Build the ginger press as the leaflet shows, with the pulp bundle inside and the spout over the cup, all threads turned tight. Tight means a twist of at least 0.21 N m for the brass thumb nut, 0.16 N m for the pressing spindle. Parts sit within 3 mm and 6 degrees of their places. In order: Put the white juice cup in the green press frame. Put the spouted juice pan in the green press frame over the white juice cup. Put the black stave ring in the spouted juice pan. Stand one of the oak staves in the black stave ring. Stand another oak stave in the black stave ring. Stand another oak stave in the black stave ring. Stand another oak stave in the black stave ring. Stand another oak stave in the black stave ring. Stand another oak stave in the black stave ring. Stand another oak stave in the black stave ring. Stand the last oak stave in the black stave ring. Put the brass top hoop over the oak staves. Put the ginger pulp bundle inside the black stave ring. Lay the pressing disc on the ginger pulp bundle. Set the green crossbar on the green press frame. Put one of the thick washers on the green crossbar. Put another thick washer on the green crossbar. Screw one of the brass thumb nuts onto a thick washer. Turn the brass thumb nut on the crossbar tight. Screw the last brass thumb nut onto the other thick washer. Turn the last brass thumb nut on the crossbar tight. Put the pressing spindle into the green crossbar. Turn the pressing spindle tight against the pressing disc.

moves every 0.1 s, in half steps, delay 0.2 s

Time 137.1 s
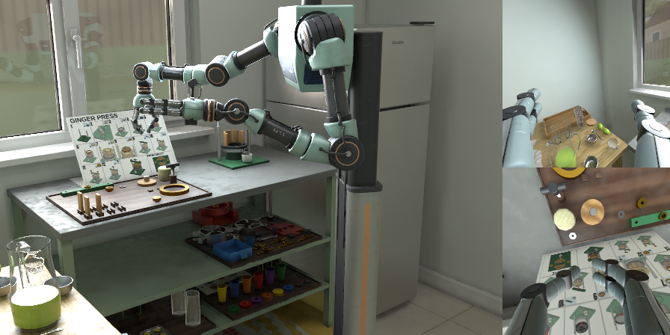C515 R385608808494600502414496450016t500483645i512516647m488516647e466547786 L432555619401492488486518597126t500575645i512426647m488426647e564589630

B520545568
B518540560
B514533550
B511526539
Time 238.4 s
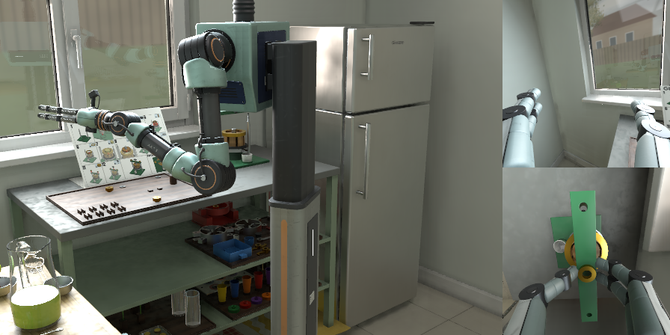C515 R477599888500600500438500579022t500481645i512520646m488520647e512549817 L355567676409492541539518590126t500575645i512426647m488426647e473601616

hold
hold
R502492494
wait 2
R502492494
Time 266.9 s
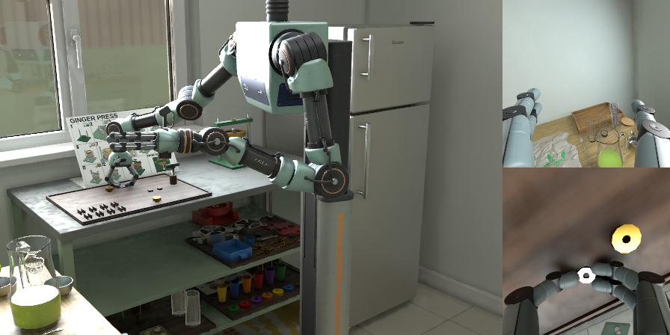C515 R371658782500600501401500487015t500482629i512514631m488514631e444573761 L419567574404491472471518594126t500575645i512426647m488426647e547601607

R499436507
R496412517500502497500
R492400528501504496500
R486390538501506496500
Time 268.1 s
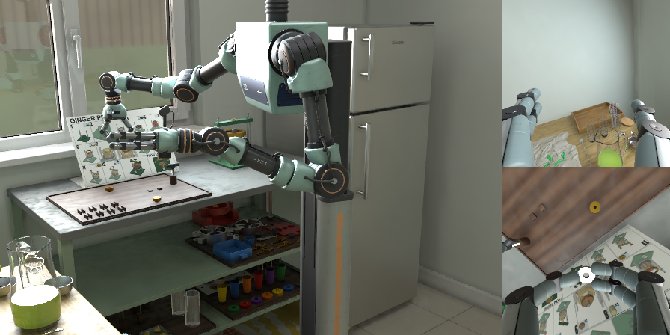C515 R367614797504600502400504497014t500483629i512514631m488514631e442559774 L419567574404491472470518594126t500575645i512426647m488426647e548601607

hold
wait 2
B497499496
B488497484
R504496501 B475494466
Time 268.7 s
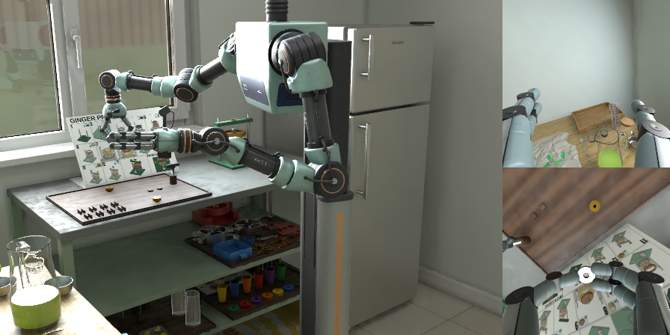C515 R367613797504600502400504497014t500483629i512514631m488514631e441559774 L419567574404492472471518594126t500575645i512426647m488426647e548601607

B463491450
B454489438
B449488431
B449488430
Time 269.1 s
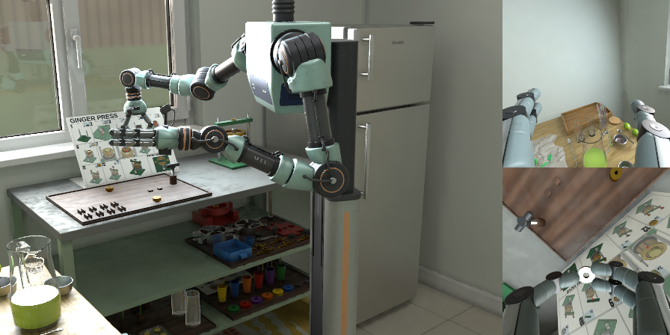C515 R389613819505600502400505507014t500483629i512514631m488514631e458559786 L418567592402492482481518597126t500575645i512426647m488426647e550601610

B454489436
B461491445
B472494461
B485497479
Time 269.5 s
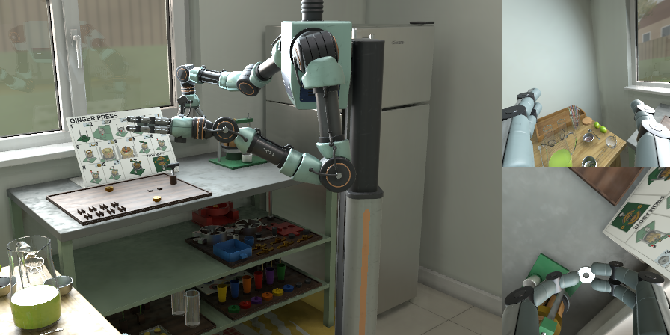C515 R438613854504600501403504526014t500483629i512514631m488514631e498559808 L424566626400491500499518598126t500575645i512426647m488426647e555601618

hold
hold
Rt500503499i500497498m500497498
hold
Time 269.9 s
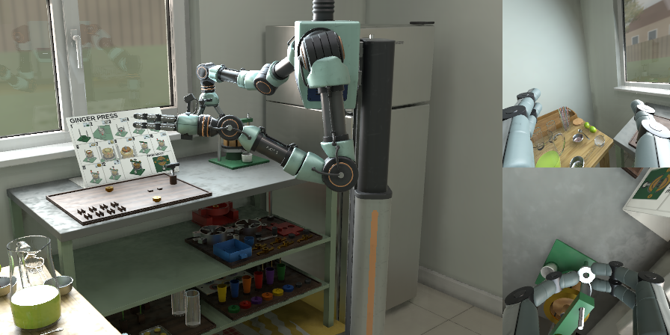C515 R453613861504600501405504531014t500483629i512514631m488514631e514559814 L426566634401491506504518598126t500575645i512426647m488426647e557601620

hold
hold
hold
hold
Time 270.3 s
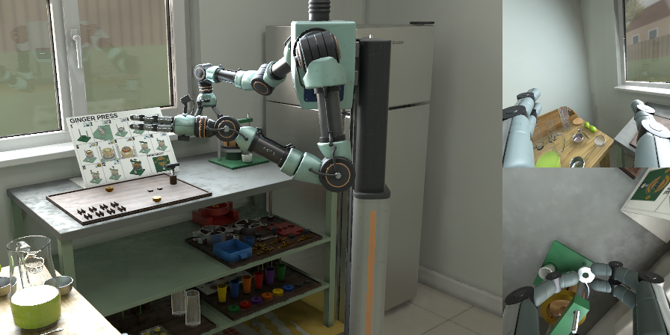C515 R451614861505600501405504531014t500482630i512514630m488514630e514558814 L424567633401492506504518598126t500575645i512426647m488426647e557601621

hold
hold
R513476519500502500500
R525454542
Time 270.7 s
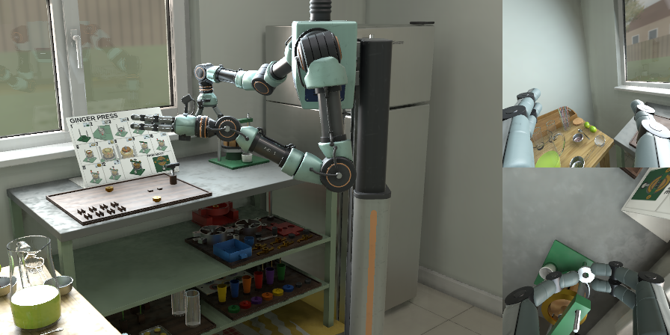C515 R451613861505600501405504531014t500482630i512514630m488514630e514558814 L425567633401492506504518598126t500575645i512426647m488426647e557601620

R533446554499504502500
R536454551499506502500
R530470539499508502500
R524484528
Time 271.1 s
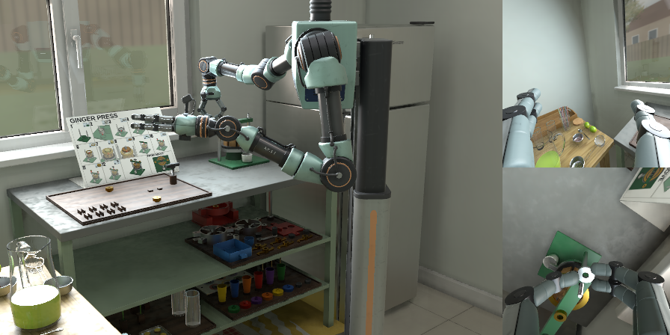C515 R456606869504600500406504533014t500482630i512514630m488514630e514554816 L425566634401491506504518598126t500575645i512426647m488426647e557601621

R518498515500504500500
R515502510
hold
R503500500
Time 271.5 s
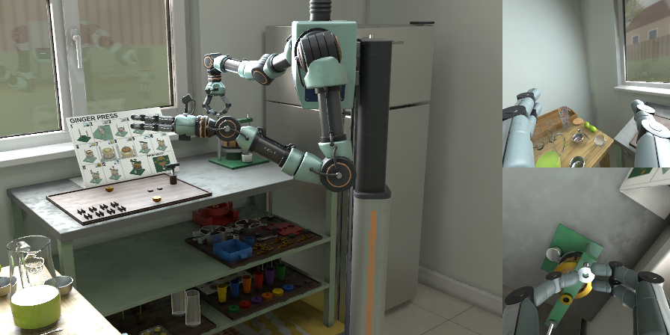C515 R460604875504600499407504536014t500482630i512514630m488514630e514549819 L425567633401492506504518598126t500575645i512426647m488426647e557601620

hold
hold
hold
R503502497
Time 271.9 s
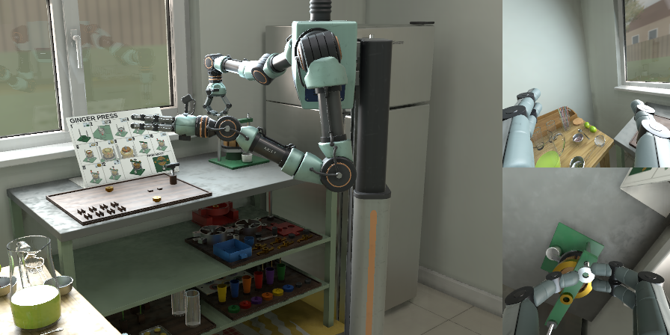C515 R460604875504600499407504537014t500482630i512513630m488514630e514549819 L425567633401491506504518598126t500575645i512426647m488426647e557601620

R503506497498500499500
R503508497
R501508496
R503508497
R503510497
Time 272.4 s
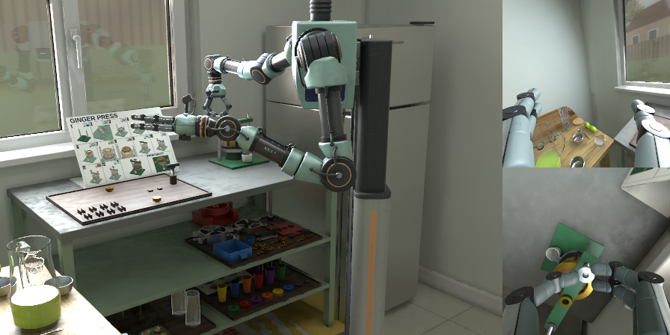C515 R460606875504600498407505536014t500482630i512513630m488514630e512549818 L425567633401491506504518598126t500575645i512426647m488426647e557601620

R503510497
R503508497
R503508497
R503510497
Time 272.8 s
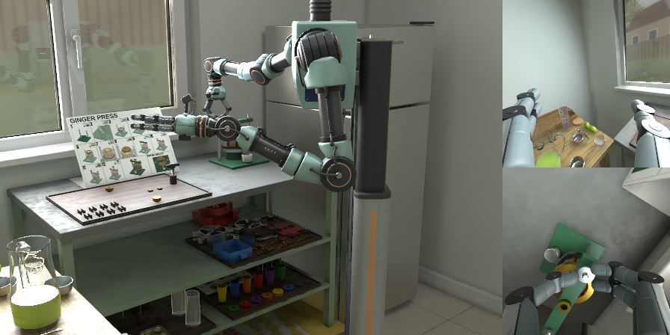C515 R460608875505600498407505536014t500482630i512513630m488514630e512549817 L425567633401491506504518598126t500575645i512426647m488426647e557601620

R503510497
R503508497
R503504497t500504498i500498500
R503502497
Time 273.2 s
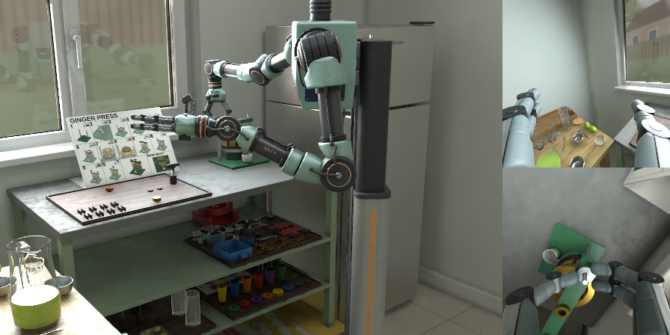C515 R460611875505600498407505536014t500482630i512513630m488514630e511549817 L425567633401492506504518598126t500575645i512426647m488426647e557601620

hold
hold
hold
Rt500502499i500498499m500498499
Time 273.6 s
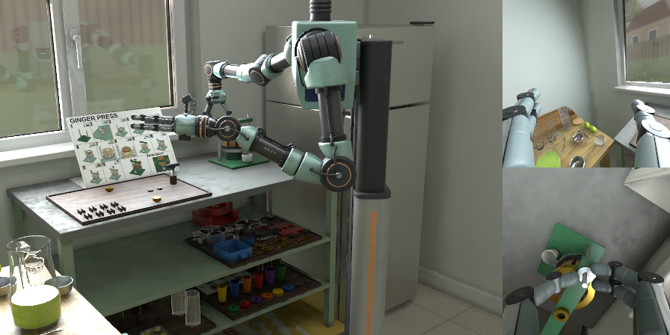C515 R460612875505600499407505536014t500482630i512514631m488514630e511550817 L425567633401491506504518598126t500575645i512426647m488426647e557601620

Rt500501500i500499500m500499500
Rt500499500i500501500m500501500
Rt500497500i500503500m500503500
Rt500496500i500504500m500504500
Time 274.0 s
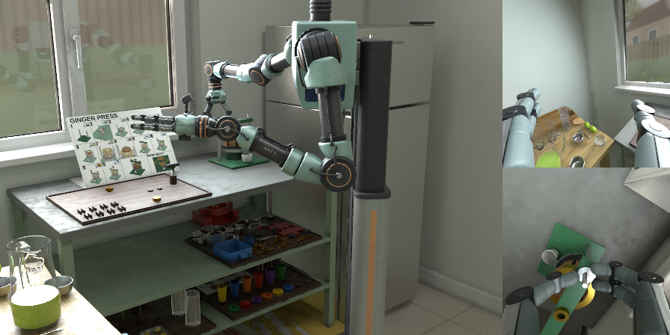C515 R460612875505600498407505536014t500482630i512514631m488514631e511550817 L425567633401492506504518598126t500575645i512426647m488426647e557601620

Rt500495500i500507500m500506500
Rt500497500
Rt500499500i500506500
hold
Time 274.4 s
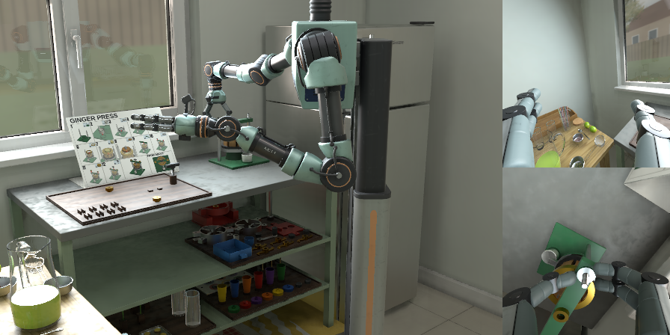C515 R460612875505600498407505536023t500478630i512518630m488519631e511550817 L425567633401491506504518598126t500575645i512426647m488426647e557601621

Ri500503500
R503492497
R503472497
R503452497i500499500
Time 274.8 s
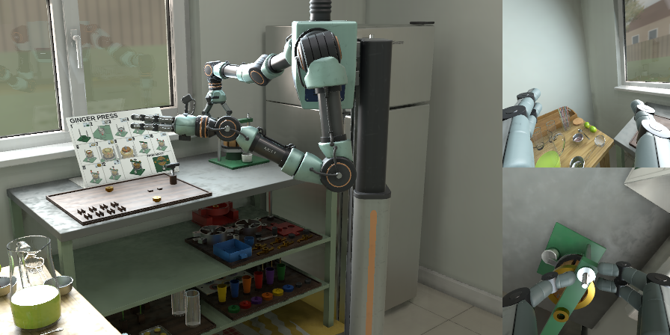C515 R460612875505600498407505536027t500478630i512522630m488521631e511550817 L425567633401491506504518598126t500575645i512426647m488426647e557601620

R504442498
R504448498i500498500
R503466497
hold
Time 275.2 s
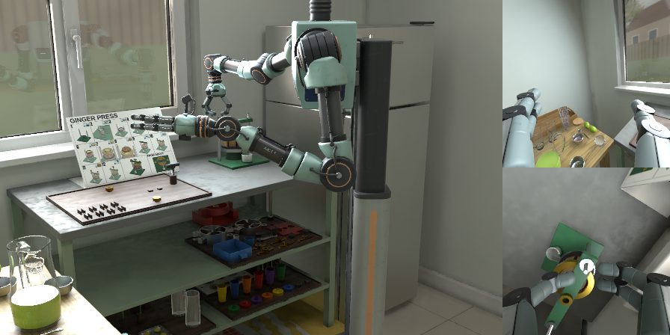C515 R460603875505600499407505536027t500478630i512522630m488521631e513549818 L425567633401491506504518598126t500575645i512426647m488426647e557601620

hold
hold
Rt500498503i500503503m500503503
Rt500487511i500515512m500515512
Rt500467517i500534517m500534517
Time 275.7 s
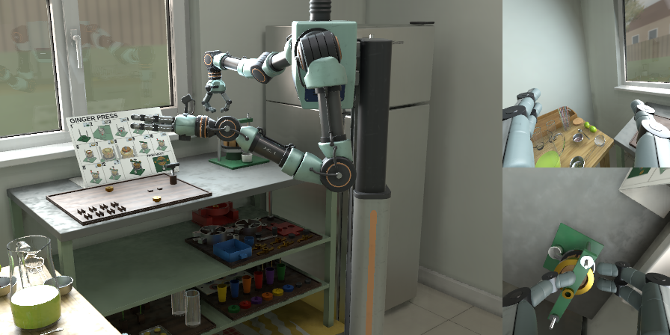C515 R460601875505600498407505536026t500478630i512521630m488521631e513547819 L425567633401492506504518598126t500575645i512426647m488426647e557601620

Rt500454513i500543513m500544513
Rt500462505i500537505m500537504
Rt500477498i500521499
Ri500509498m500509498
